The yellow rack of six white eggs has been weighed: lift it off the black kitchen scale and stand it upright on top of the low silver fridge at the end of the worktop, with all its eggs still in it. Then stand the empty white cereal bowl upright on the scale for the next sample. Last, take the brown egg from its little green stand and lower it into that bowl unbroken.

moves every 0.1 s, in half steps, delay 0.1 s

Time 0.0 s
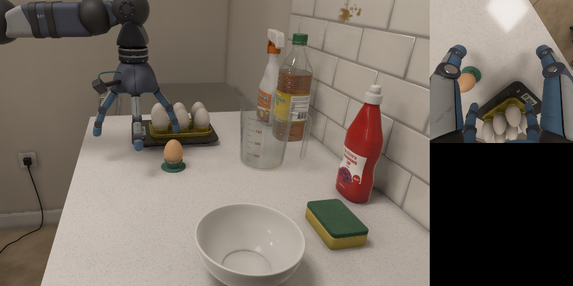C524 R459577433500600500479500598150t500414647i586500647m500586647r414500647e393522433

hold
Rt500498499i503500499m500503499r497500499
Rt500490495i510500495m500510495r490500495
Rt500481488i520500489m500520489r480500489
Rt500477483i524500484m500524484r476500484
Rt500481485i520500486m500520486r480500486
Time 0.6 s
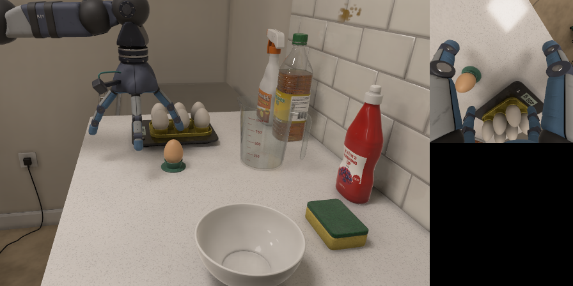C524 R459577433500600500479500598150t500405642i594500643m500594643r406500643e393522433

Rt500490491
hold
hold
R501498502500502500500
R504484507500512500500t500504503i496500502m500496502r504500502
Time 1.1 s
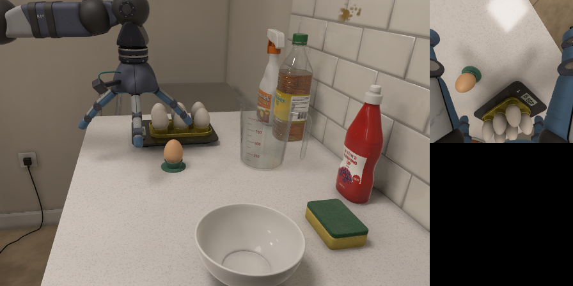C524 R459577433500600500479500598150t500387627i614500629m500614629r386500629e393522433

R508466516500522500500t500505504i495500503m500495503r505500503
R514442527500530500500i495500503m500495503r505500503
R520424540500536500500t500504504i495500503m500495503r505500503
R532428560500538500500t500503502i497500502m500497502r503500502
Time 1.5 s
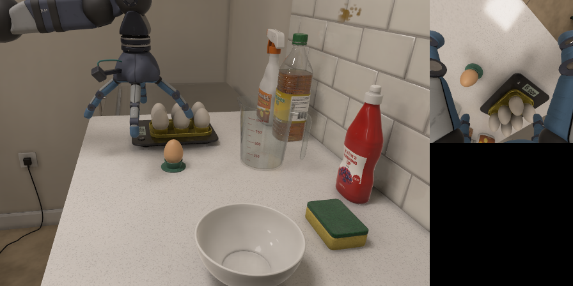C524 R461570436500600500493500600150t500391631i609500632m500609632r391500632e395520434

R540444576501540502500t500508504i490500506m500490506r510500506
R544450586501540502500t500502501i499500500m500499500r501500500
R544452586500538500500
R545468588500538500500t500497499i503500498m500503498r497500498
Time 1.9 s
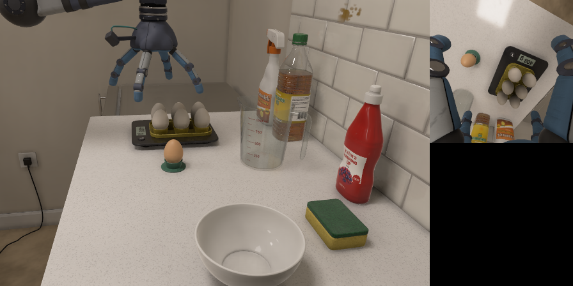C524 R467558449500600500519500598150t500397634i603500636m500603636r397500636e405512441

R544486586502538499500
R535496568502534499500
R523498545502528499500
R511500521500516500500
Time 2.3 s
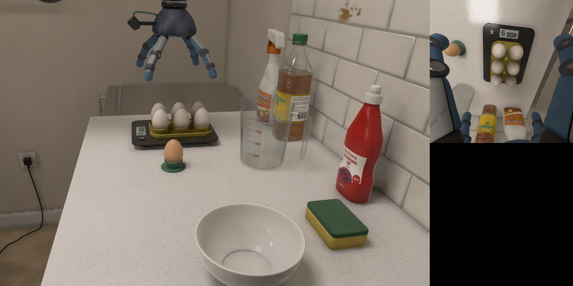C524 R477552468500600500548500588150t500394633i606500634m500606634r394500634e414501451

hold
hold
R502500499502500499500
hold
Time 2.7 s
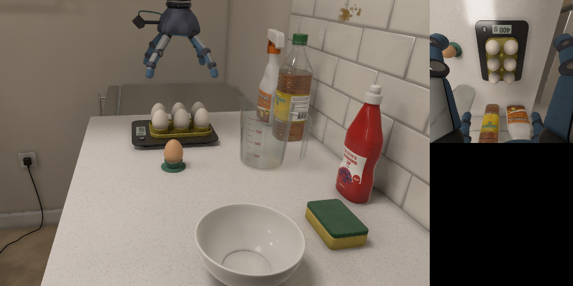C524 R479552471500600499554501584150t500394633i606500634m500606634r394500634e415499452

hold
hold
R500506500e500508500
R500520500e500520500
